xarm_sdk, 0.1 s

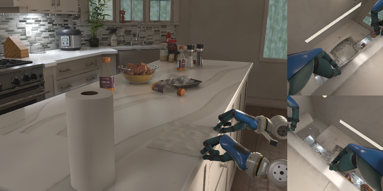R 395 -107 6, 82 22 -53, 51 14 85, 0, tips 15 40 126, 16 54 126, 7 43 74. L 395 115 5, 82 -22 -53, -51 13 -85, 0, tips 16 -39 125, 16 -55 126, 6 -44 74. Base. Camera 246 941 402, 38 -89 -25, -92 -40 1
right.set_servo_cartesian([395.1, -107.4, 5.7, 122.1, 0.0, 105.3])
right.set_gripper_position(0)
right.move_thumb(14.9, 39.9, 125.7)
right.move_index(16.5, 54.3, 126.4)
right.move_middle(6.6, 43.4, 74.4)
left.set_servo_cartesian([394.7, 115.3, 4.5, -122.0, -0.1, -104.9])
left.set_gripper_position(0)
left.move_thumb(15.6, -39.2, 124.9)
left.move_index(16.4, -55.4, 126.5)
left.move_middle(6.3, -43.8, 74.4)
base.move(0.0, 0.0, 0.0)

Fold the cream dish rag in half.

right.set_servo_cartesian([396.1, -107.2, 4.8, 122.1, 0.0, 105.3])
right.move_thumb(16.1, 46.1, 123.6)
right.move_index(17.7, 46.6, 124.2)
right.move_middle(6.6, 43.5, 71.9)
left.set_servo_cartesian([395.0, 115.2, 3.5, -122.2, -0.1, -104.9])
left.move_thumb(14.6, -45.8, 124.4)
left.move_index(16.4, -52.5, 125.5)
left.move_middle(6.3, -43.8, 74.6)
